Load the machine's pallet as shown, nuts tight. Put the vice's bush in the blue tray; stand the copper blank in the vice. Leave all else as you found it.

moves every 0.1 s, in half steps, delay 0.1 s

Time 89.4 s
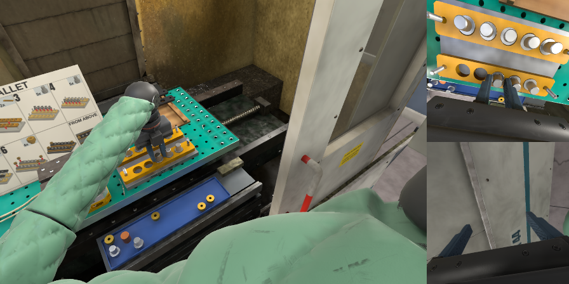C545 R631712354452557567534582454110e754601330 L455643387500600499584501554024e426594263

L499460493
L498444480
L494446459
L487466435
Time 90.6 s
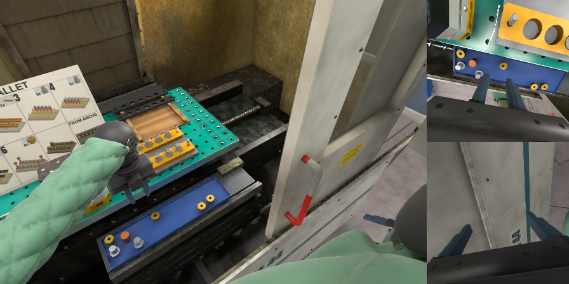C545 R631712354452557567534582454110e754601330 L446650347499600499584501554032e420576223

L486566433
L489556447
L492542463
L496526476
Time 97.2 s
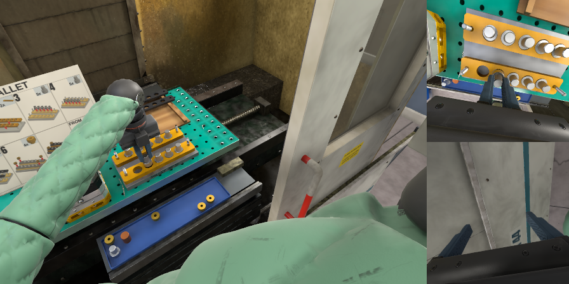C545 R631712354452557567534582454110e754601330 L447639382500600499584501554016e424590258

L503516497
L503514497
L501510499
hold
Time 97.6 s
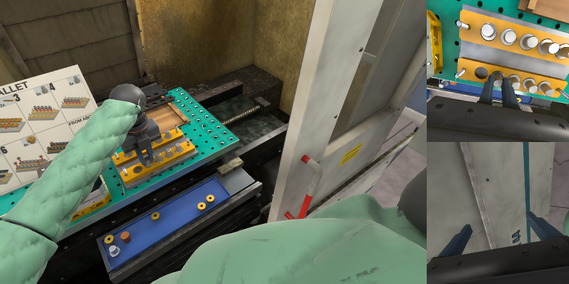C545 R631712354452557567534582454110e754601330 L447642382500600499584501554016e424591257

hold
hold
L501498499500500500515
L501498499500500500508
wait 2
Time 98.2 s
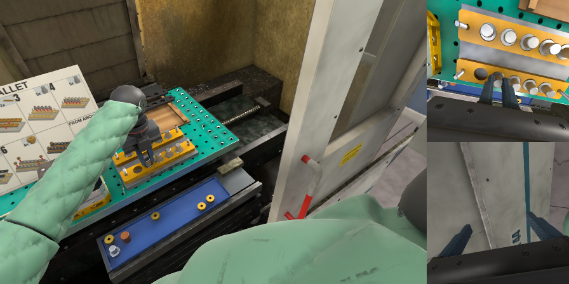C545 R631712354452557567534582454110e754601330 L447643382500600499584501554025e424591258

L500492497
L500480497
L497460491
L493440481
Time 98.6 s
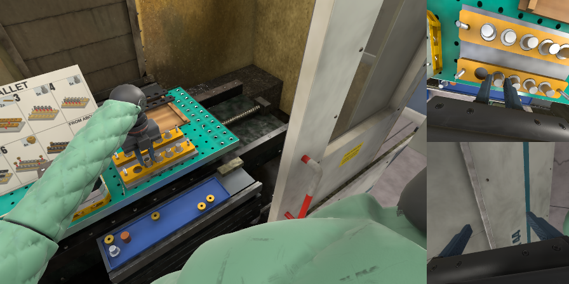C545 R631712354452557567534582454110e754601330 L447640382500600499584501554024e424590257

L488434464
L482446443
L474470420500500500508e479454426
L468498403e481450408
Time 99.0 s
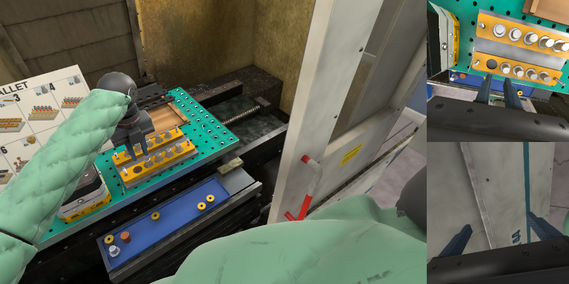C545 R631712354452557567534582454110e754601330 L444629373499600499584501555024e419581246

L468522400
L467538404
L464550410
L467558416
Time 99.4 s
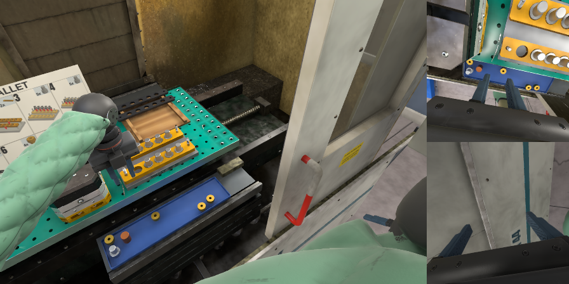C545 R631712354452557567534582454110e754601330 L436635353499600499584501554032e417571226

L469564419
L474570420
L476574426
L480576439
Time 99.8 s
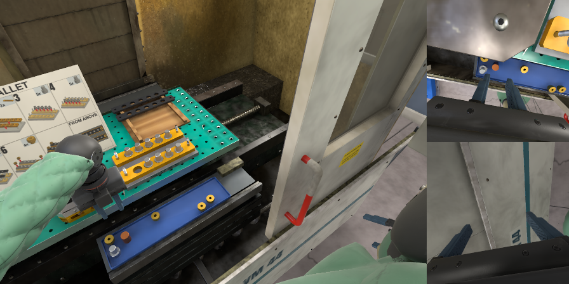C545 R631712354452557567534582454110e754601330 L430647339500600499584501554032e418565216

L486570453
L492560469
L496544482
L500528492
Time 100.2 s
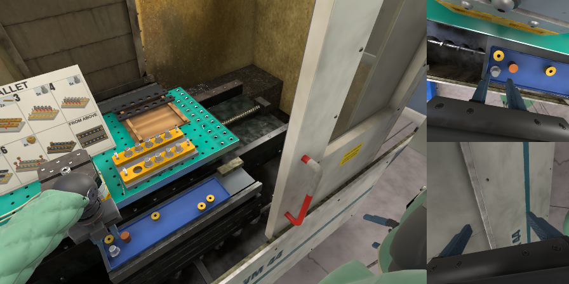C545 R631712354452557567534582454110e754601330 L426664328500600499584501554032e420565210

L503514497
hold
hold
hold
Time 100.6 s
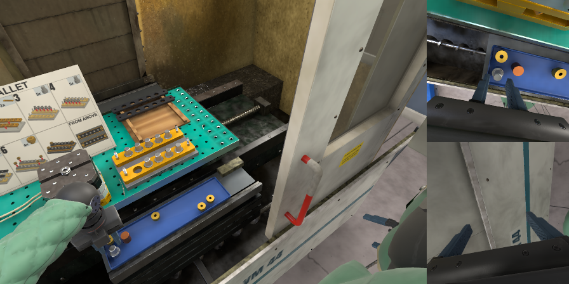C545 R631712354452557567534582454110e754601330 L426667327500600499584501555032e420566210

hold
hold
L503496500
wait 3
L501502499
L501512499
L501520499
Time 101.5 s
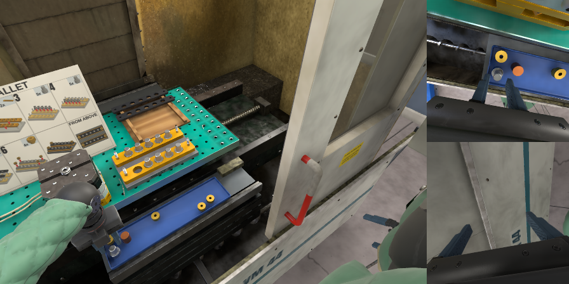C545 R631712354452557567534582454110e754601330 L426668327500600499584501554032e420566210

L501524499
L501518499
L503510500
hold
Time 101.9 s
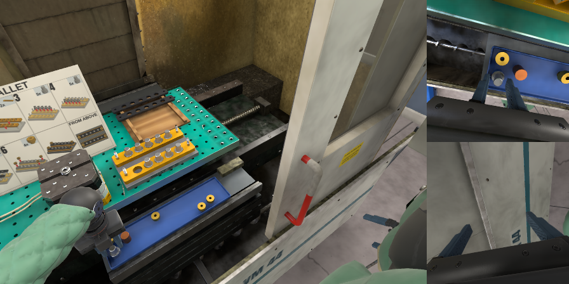C545 R631712354452557567534582454110e754601330 L426673327500600499584501554032e421569211

hold
L503496500500500500468
hold
hold
hold
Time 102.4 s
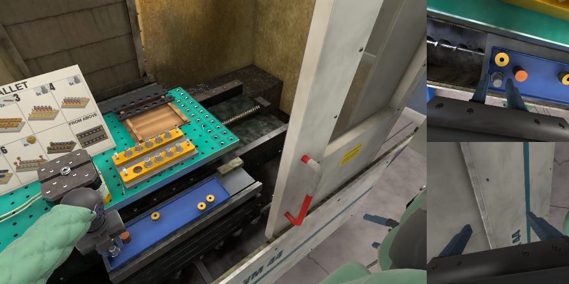C545 R631712354452557567534582454110e754601330 L426673327500600499584501554017e421569211

hold
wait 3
L504482499
L504466499
L505436509
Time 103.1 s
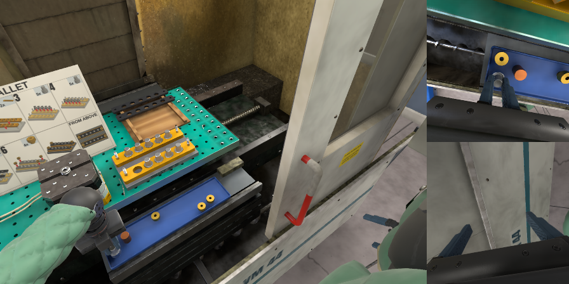C545 R631712354452557567534582454110e754601330 L426671327500600499584501555016e421569211

L508414517
L513400534
L517404550
L521406568e490516548
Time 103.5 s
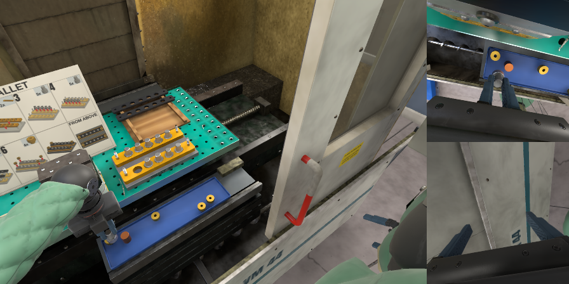C545 R631712354452557567534582454110e754601330 L429652334499600499584501554016e418564212

L522412578
L522422584
L525428590
L527438595
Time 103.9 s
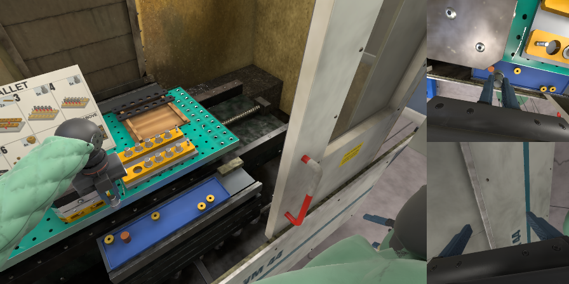C545 R631712354452557567534582454110e754601330 L432637349500600499584501555016e417568222

L527450598
L526472594
L523496585
L517522564
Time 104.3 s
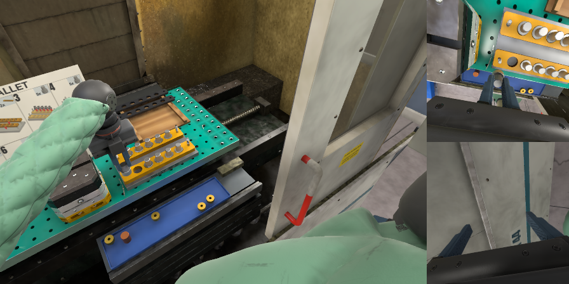C545 R631712354452557567534582454110e754601330 L438630371500600498584501554016e419581246

L510538540
L508536517
L506524506
L503508500
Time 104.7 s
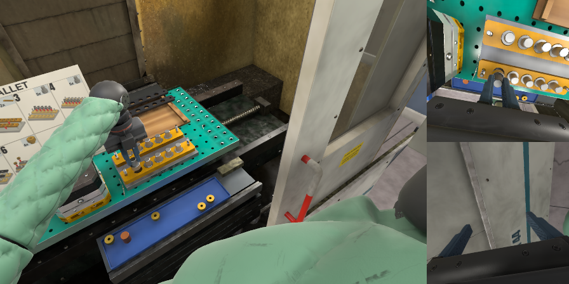C545 R631712354452557567534582454110e754601329 L439637377500600499584501554016e421586252

L501502499
hold
hold
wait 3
L502496496
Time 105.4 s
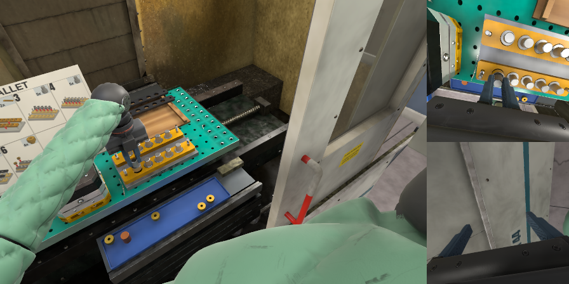C545 R631712354452557567534582454110e754601329 L439638377500600499584501554016e422586252

hold
L500498497
hold
hold
L503498500
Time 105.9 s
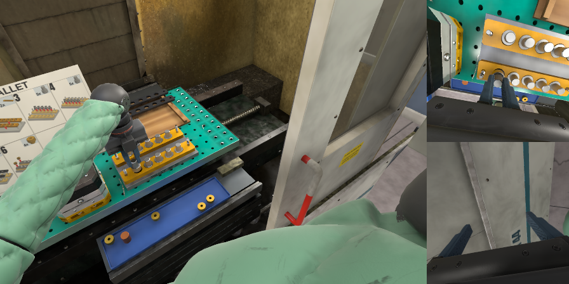C545 R631712354452557567534582454110e754601330 L439638377500600499584501554016e422586251

L503500500
L501504499
L501508499
L501512499
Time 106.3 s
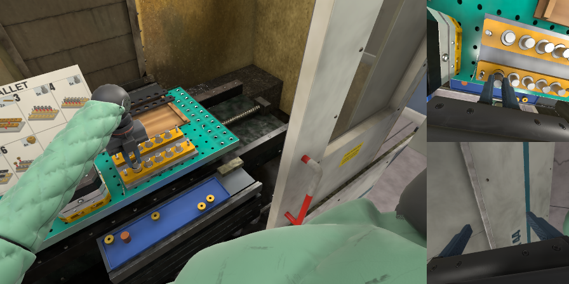C545 R631712354452557567534582454110e754601330 L439639377500600499584501554016e422587251

L501514499
L501512499
L501508499
hold
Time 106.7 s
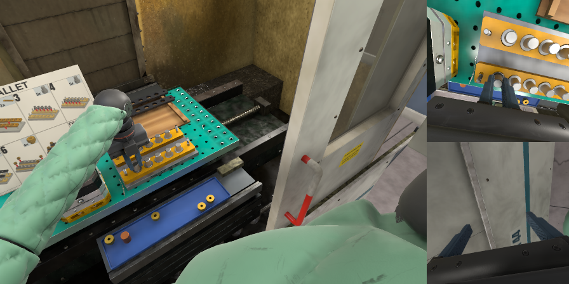C545 R631712354452557567534582454110e754601330 L439642377500600499584501554016e422588251

hold
L501498499
hold
L501498499500500500515
L501498499500500500508
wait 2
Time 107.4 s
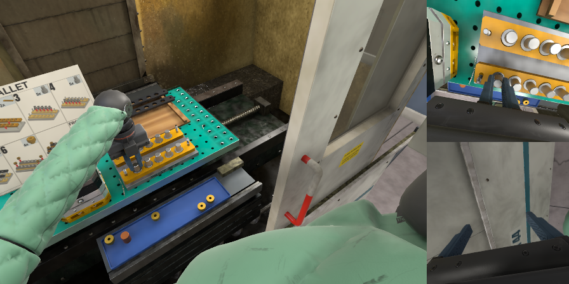C545 R631712354452557567534582454110e754601330 L439643377500600499584501554027e423588251

hold
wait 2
L501486499
L501472501500502500500
L498454516500510500500
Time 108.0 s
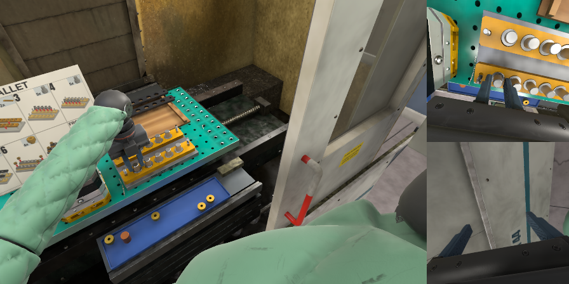C545 R631712354452557567534582454110e754601330 L439641377500600499584501554024e422587252

L496444534500518500500
L496448562500532500500e494486569
L495458585500544500526
L493474597500552500500
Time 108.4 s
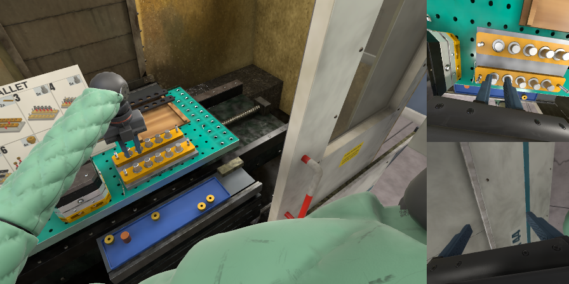C545 R631712354452557567534582454110e754601329 L439632384500600499590501543024e421585259

L492486602501558501500
L492496599501560501500
L492498596501562501500
L491502592501562501500
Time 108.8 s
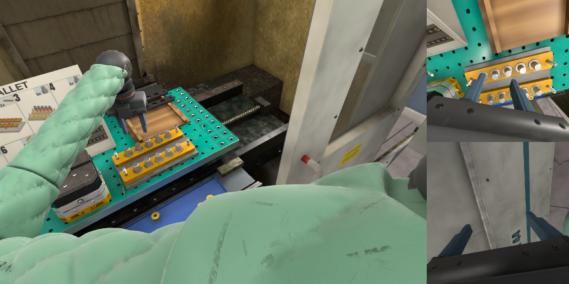C545 R631712354452557567534582454110e754601330 L437630406499600499600501504050e423583279

L489506590501562501500
L488510592500560500500
L488512594500560500500
L486514599501560501500
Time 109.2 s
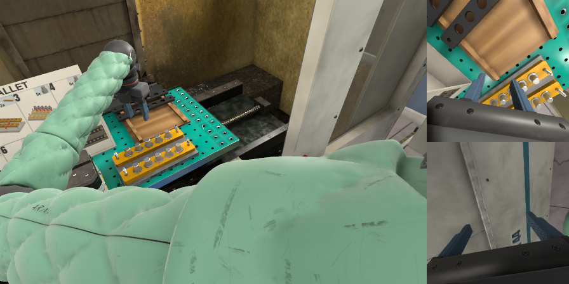C545 R631712354452557567534582454110e754601329 L435632428499600499589500455050e429580303

L486516599503558500500
L488520594503552500500
L491522583501544501500
L494524569501532501500
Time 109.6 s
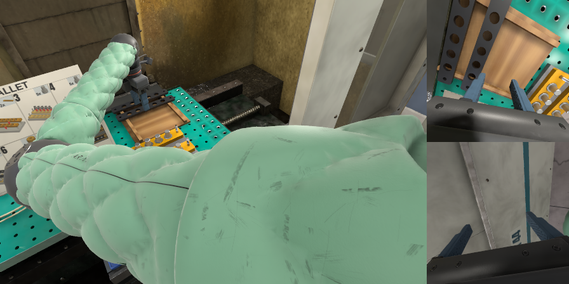C545 R631712354452557567534582454110e754601329 L433636448500600499566500424050e438576323

L496522554501520501500e545486568
L496520531501510501500e533490546
L495512515
L496506504
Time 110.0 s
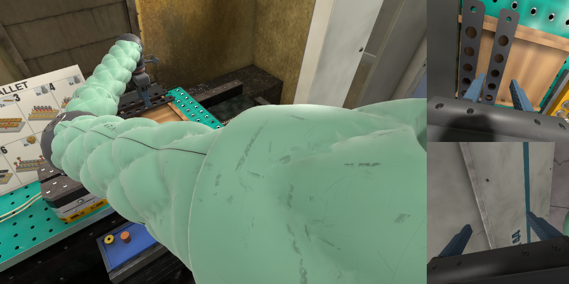C545 R631712354452557567534582454110e754601329 L433640459499600500555500416050e443574332

hold
hold
hold
hold
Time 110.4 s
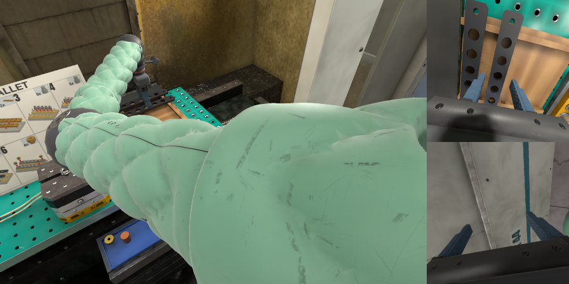C545 R631712354452557567534582454110e754601329 L433641459499600500555500416050e444574332

hold
L499498496
hold
L499498496
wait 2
L499506496
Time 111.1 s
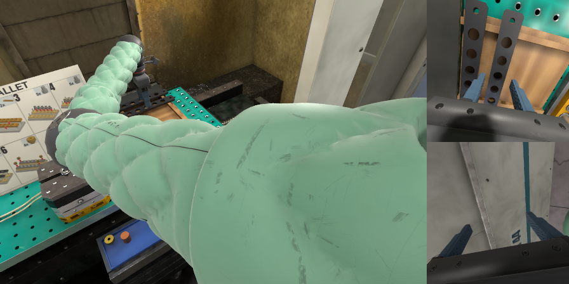C545 R631712354452557567534582454110e754601329 L432641459499600500555500416050e444574332

L499514496503502500500
L499526496
L499528496500500500500
L502522496
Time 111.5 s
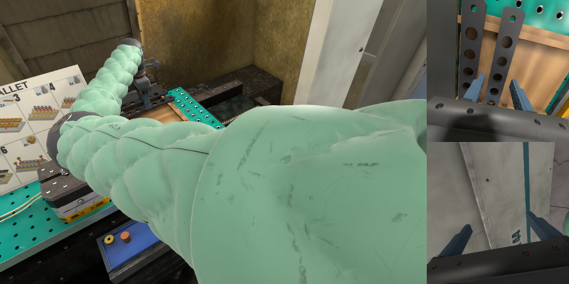C545 R631712354452557567534582454110e754601329 L432644459499600501554501416050e444576332

L501512499
L500504497
hold
L499496496500500500460
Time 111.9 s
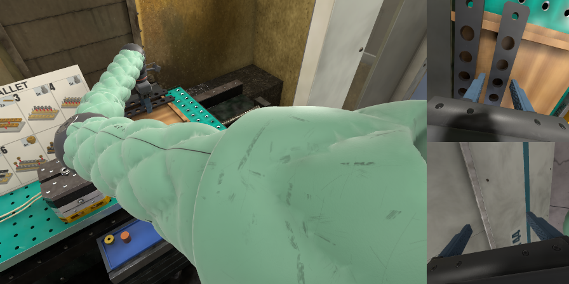C545 R631712354452557567534582454110e754601329 L433648459499600500554501416050e446577332

L499496496500500500460
L499498496501500499460
L499498496501500499464
hold
